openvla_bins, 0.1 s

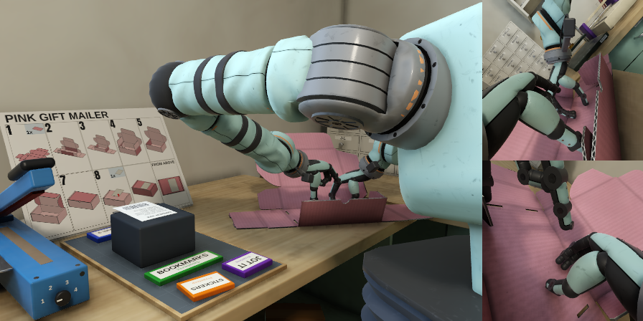R 262 123 1049, -16 98 8, -69 -17 71, 27, tips 13 19 104, 17 59 105, 4 58 105. L 208 79 980, 34 83 43, -70 53 -47, 61, tips 13 11 103, 13 -89 104, 5 -37 62. Base. Camera 1118, 1 -98 -17

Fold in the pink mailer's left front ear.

128 128 128 128 128 128 84 128 128 128 128 128 128 128 128 128 125 124 129 125 127 133 194 128 128 128 128 128 128 128 128 128 128 128 128
